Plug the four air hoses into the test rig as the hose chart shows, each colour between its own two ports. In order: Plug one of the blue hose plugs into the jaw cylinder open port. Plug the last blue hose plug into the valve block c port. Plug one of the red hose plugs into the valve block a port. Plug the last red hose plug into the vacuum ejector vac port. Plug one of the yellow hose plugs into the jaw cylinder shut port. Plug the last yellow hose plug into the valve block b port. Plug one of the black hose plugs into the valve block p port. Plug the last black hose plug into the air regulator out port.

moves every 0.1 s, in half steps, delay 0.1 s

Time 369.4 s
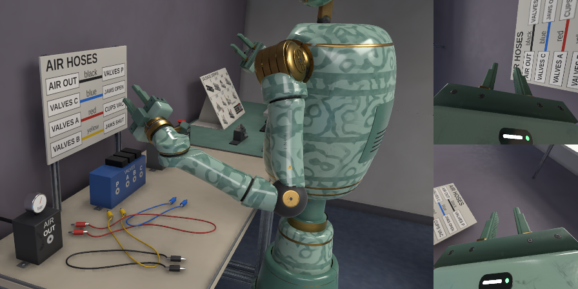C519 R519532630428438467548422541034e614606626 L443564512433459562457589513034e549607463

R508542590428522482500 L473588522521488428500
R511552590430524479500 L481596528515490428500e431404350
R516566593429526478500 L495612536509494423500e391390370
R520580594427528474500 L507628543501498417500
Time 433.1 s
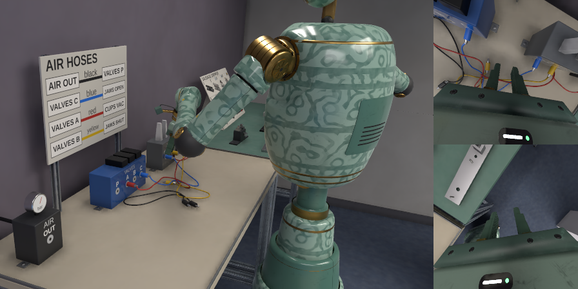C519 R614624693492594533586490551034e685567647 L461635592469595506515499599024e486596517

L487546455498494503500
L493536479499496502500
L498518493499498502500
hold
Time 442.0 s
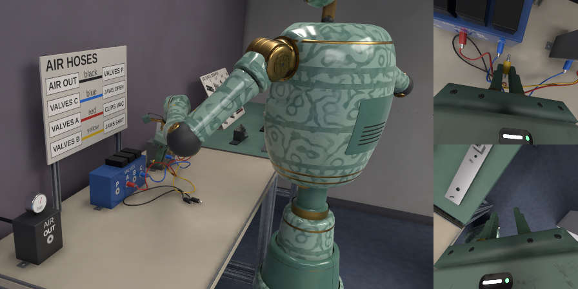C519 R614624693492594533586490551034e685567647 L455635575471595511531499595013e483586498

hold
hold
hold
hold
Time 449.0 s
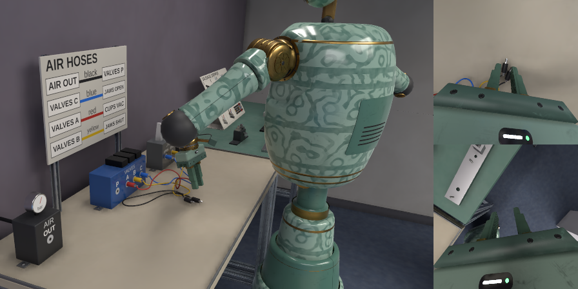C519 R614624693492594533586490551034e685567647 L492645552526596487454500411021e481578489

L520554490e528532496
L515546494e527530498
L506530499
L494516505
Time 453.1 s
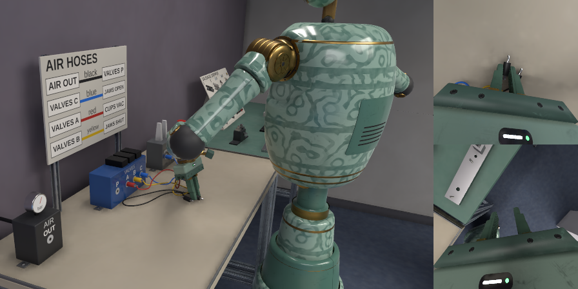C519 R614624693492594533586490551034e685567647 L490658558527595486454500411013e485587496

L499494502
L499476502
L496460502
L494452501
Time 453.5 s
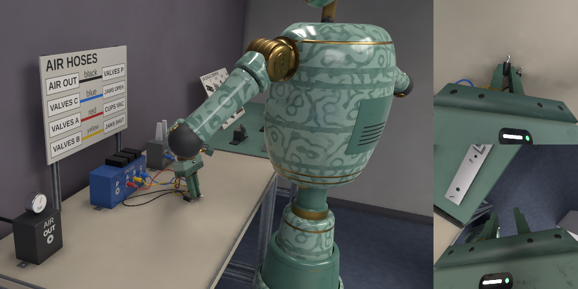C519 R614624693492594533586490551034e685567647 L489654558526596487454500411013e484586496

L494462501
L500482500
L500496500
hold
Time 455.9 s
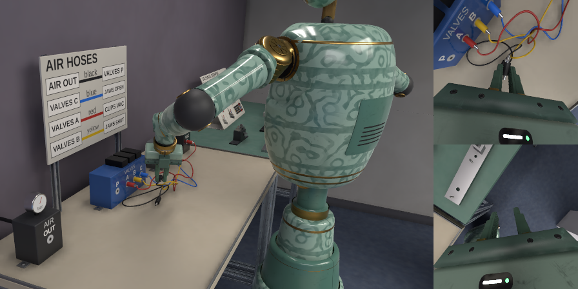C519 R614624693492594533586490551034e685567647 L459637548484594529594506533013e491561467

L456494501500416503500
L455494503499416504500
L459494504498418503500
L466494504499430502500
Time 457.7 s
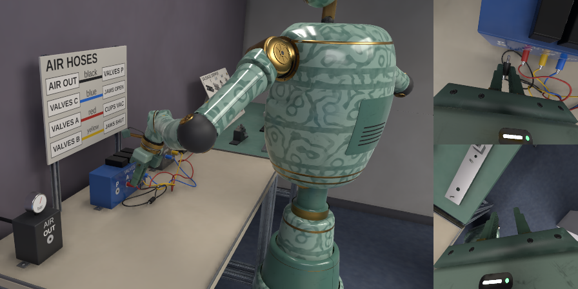C519 R614624693492594533586490551034e685567647 L441642539464593504532508594013e493574473

L482534484
L486522495
L486510502502500501500
L486502505
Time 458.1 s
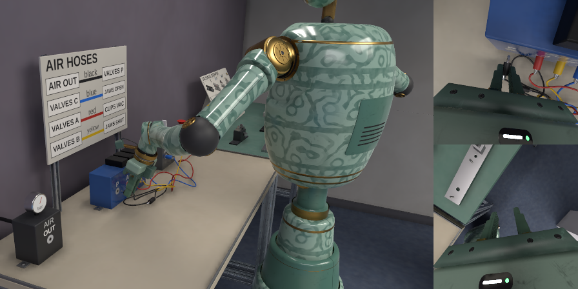C519 R614624693492594533586490551034e685567647 L437647537464593504532508594013e493576474

L486500505
L485500506
L484500505
L488498503
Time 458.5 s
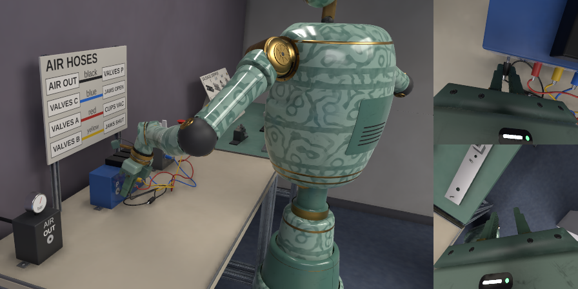C519 R614624693492594533586490551034e685567647 L434647538464593504532508594013e492577476

hold
hold
hold
hold
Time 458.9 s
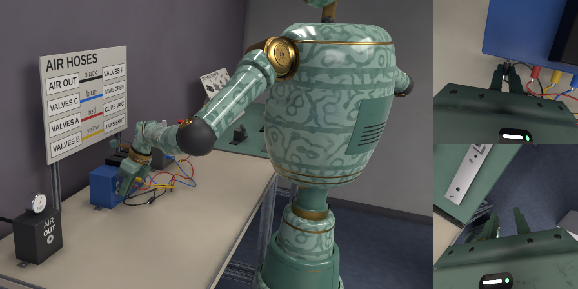C519 R614624693492594533586490551034e685567647 L433647538464593505532508594013e491577477

L490500503
L482500507
L477500507
L474500508
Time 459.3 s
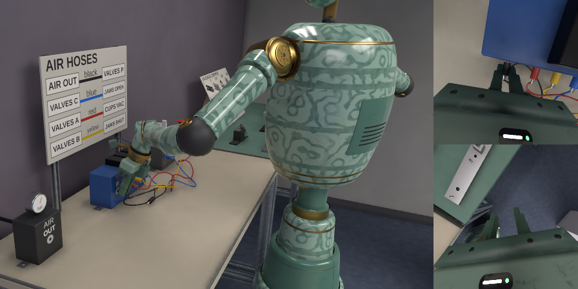C519 R614624693492594533585490551034e685567647 L433647538465594504532508594013e491578477

hold
hold
L492500501
L501500498
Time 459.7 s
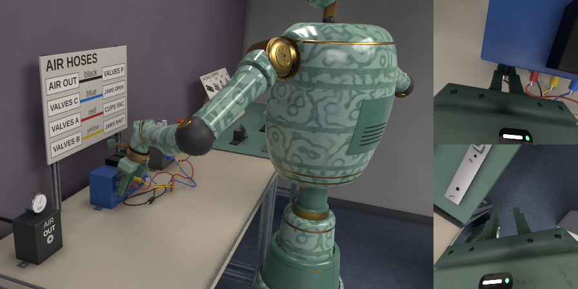C519 R614624693492594533586490551034e685567647 L432647539465594504532508594013e490578478

L504500498
hold
hold
hold
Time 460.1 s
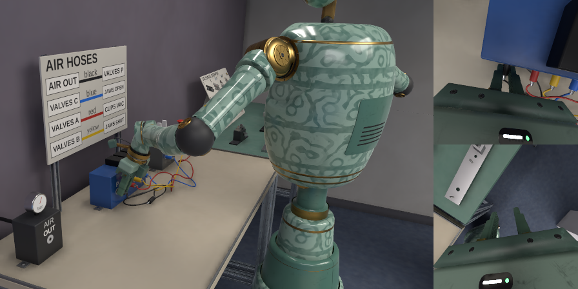C519 R614624693492594533586490551034e685567647 L432647539464593505532508594013e491578477

L503500500500500500515
hold
hold
L500498500
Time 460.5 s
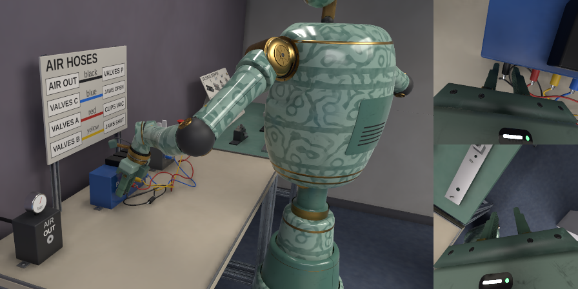C519 R614624693492594533586490551034e685567647 L432647539464593504532508594028e491578477

L500496500500496500500
L504482498501480498500
L512464497502460497500
L522450497501444496500
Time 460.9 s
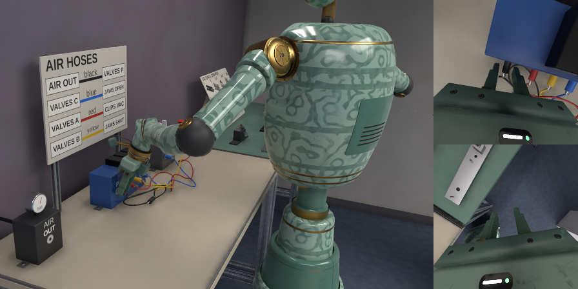C519 R614624693492594533586490551034e685567647 L434643538464593500517507598028e491578478

L531442499504432495496
L542448508504426495500
L553460516502424497500
L560482524504424498500
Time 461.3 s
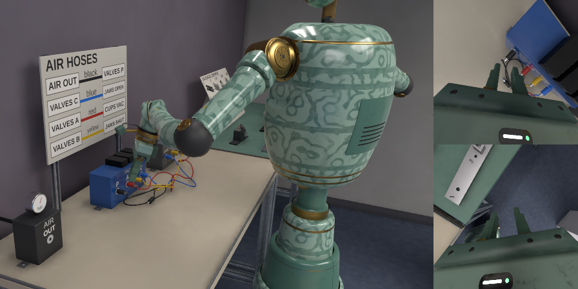C519 R614624693492594533586490551034e685567647 L443632540471595485465504593024e489580482

L560502527504428498500
L542508518504450498500
L521508509501474498500
L512508504501486498500
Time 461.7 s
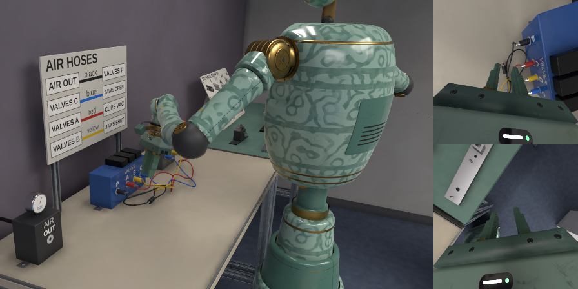C519 R614624693492594533586490551034e685567647 L452633543479595478432502573024e487583487

L509508505500488500500
L509508505500488500500e507512508
L508506503501488498500e513520510
L508506506503488500500e525534517
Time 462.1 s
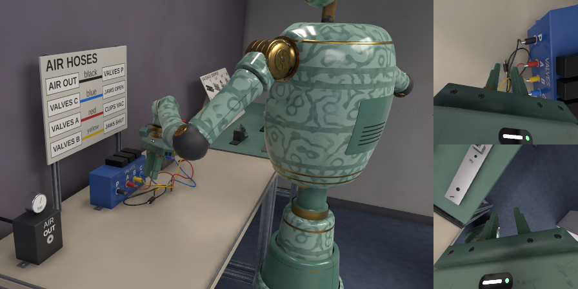C519 R614624693492594533585490551034e685567647 L453635544481595477426501567024e488585488

L502502517505490504500e569584551
L504504508502488504500e620624596
L515512494498486499500e615600597
L518514493497486498500e569550564
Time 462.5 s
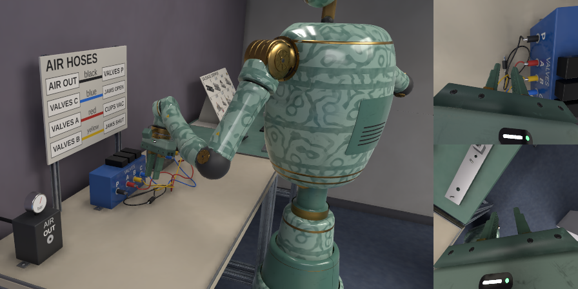C519 R614624693492594533586490551034e685567647 L455636546483596478419500559024e508606504

L511516499497482500500e538524542
L510528500499470502500e535520543
L509530502502466501500e532518540
L506516502502480501500
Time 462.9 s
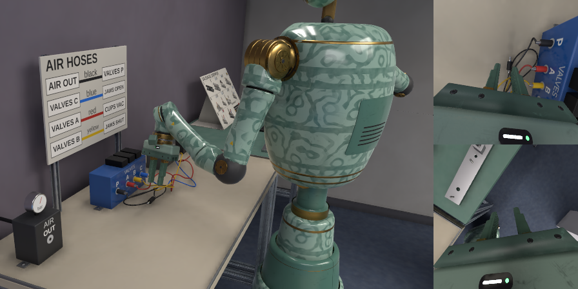C519 R614624693492594533586490551034e685567647 L457642546488596475409500542024e516611513

hold
hold
hold
L496520489e493494479
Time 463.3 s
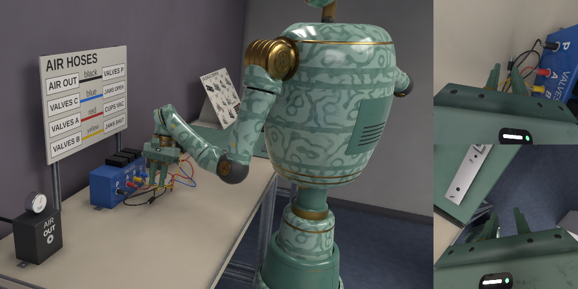C519 R614624693492594533586490551034e685567647 L458642546489596475408499540024e517611514

L490538480497500500500e490490467
L489540484e494494478
L494534495e504500495
L492522507e503502510
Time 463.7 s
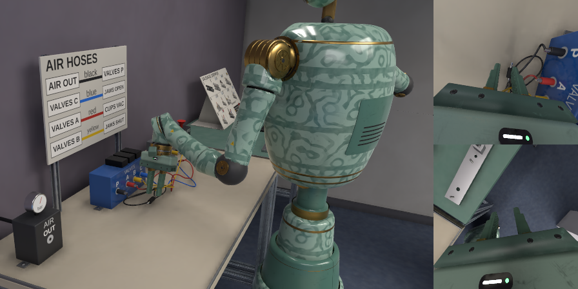C519 R614624693492594533586490551034e685567647 L456651543489596474408500540024e516610510

L491510515e498504519
L489506517e497504523
L491506515e498504522
L495512509e500502513
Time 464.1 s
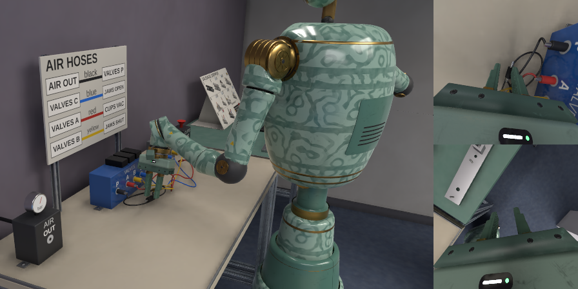C519 R614624693492594533586490551034e685567647 L453653547489596474408500540024e515610514

L499518507e504502508
L504520505e506502505
L505524504e506502502
L506526502e504502501
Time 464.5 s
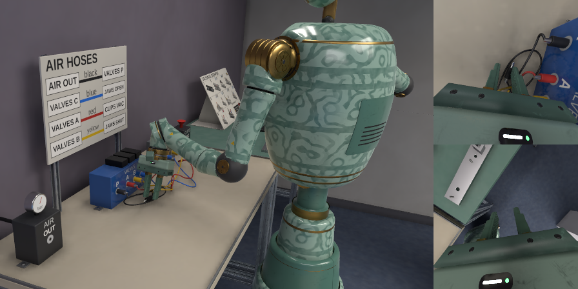C519 R614624693492594533585490551034e685567647 L453654547487596474408498539025e516611516

L509526502
L510526500
hold
hold
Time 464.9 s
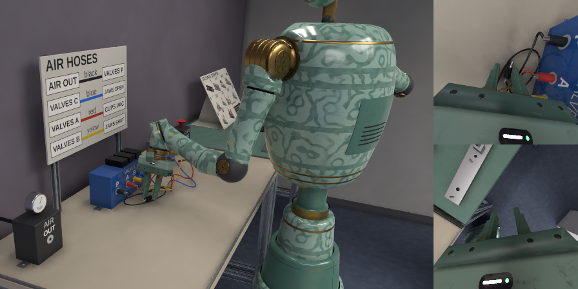C519 R614624693492594533586490551034e685567647 L452655549485596475408496539026e516611516

hold
hold
hold
hold
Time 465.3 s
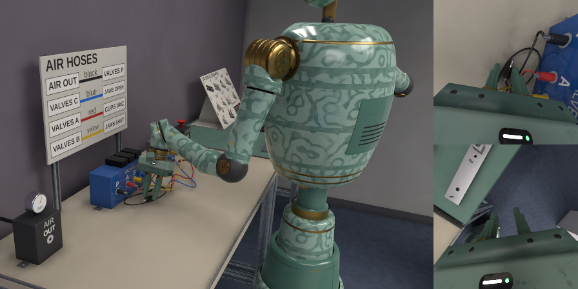C519 R614624693492594533586490551034e685567647 L452655549485596475408496539026e516611516

hold
hold
hold
hold
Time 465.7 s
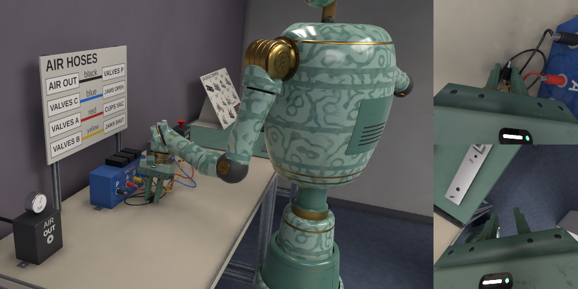C519 R614624693492594533586490551034e685567647 L454657548488596474408499540024e516611516

L500498500
L499498502
hold
hold
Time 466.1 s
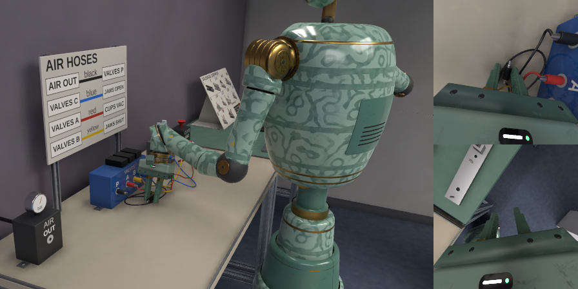C519 R614624693492594533585490551034e685567647 L453657548488596474408500540024e516611516

L502498501500500500476
hold
L500500500
hold
L500498497
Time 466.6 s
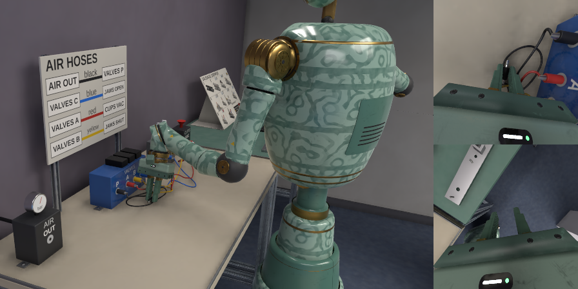C519 R614624693492594533586490551034e685567647 L453657548488596474408500540013e516611517

L500490487
L500484474
L498488463
L496494456
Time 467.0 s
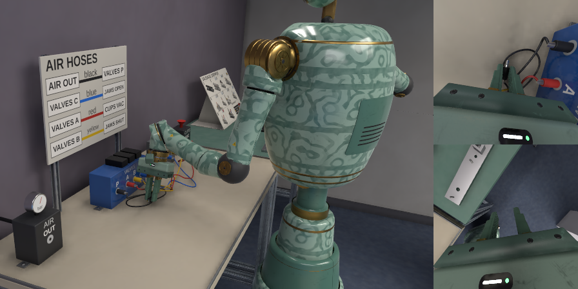C519 R614624693492594533586490551034e685567647 L453655545488596474408499540013e517611515

L496502456
L496506459
L497510468e497492468
L497512478500500500510e495492474
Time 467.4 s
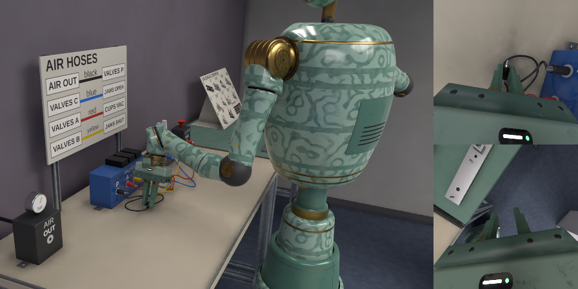C519 R614624693492594533586490551034e685567647 L452656535488596474408500540013e518610507

L499506489500500500506
hold
L500500500
hold
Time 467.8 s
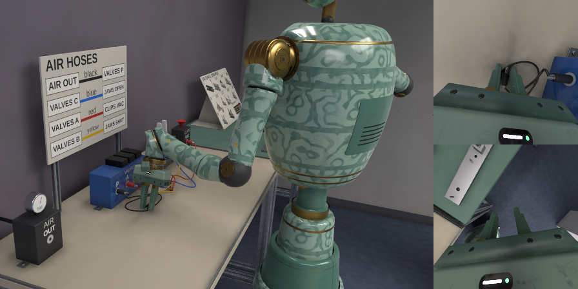C519 R614624693492594533586490551034e685567647 L452657534489596474408500540019e518609505

L500502503497500500500
L504504505
L505504506494500501500
L504504508494500501500
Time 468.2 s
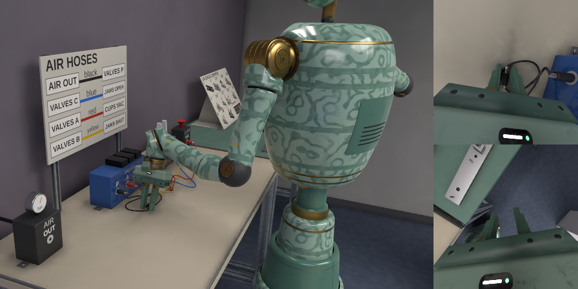C519 R614624693492594533586490551034e685567647 L452657534488595471408500540019e518609507

hold
hold
hold
L502498504501496498500
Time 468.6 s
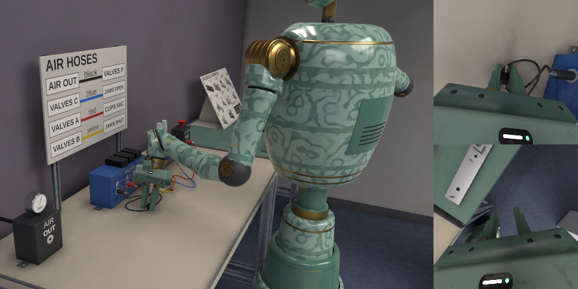C519 R614624693492594533585490551034e685567647 L453657535487594470408500539019e518610507

L502492504501490498500
L501490508500488500500
L505494516500488500500e508508539
L504498518e509508537
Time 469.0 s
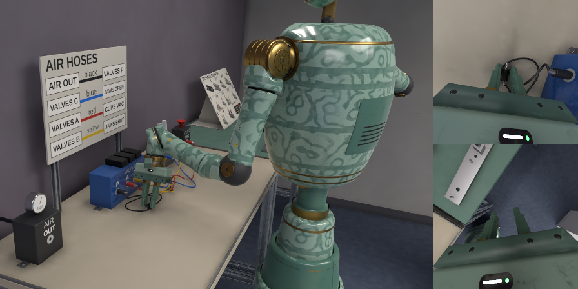C519 R614624693492594533586490551034e685567647 L453656537490595469405501532019e519611513

L503500515500498500497e506506528
L497500510
L491500505
L488500503
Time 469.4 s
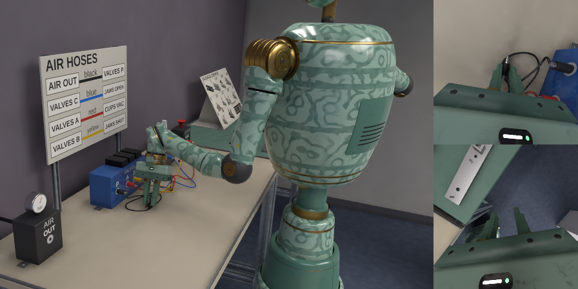C519 R614624693492594533586490551034e685567647 L453656540491595469405501531016e519612517

L489502504
L494504505
L499506504
L502506501
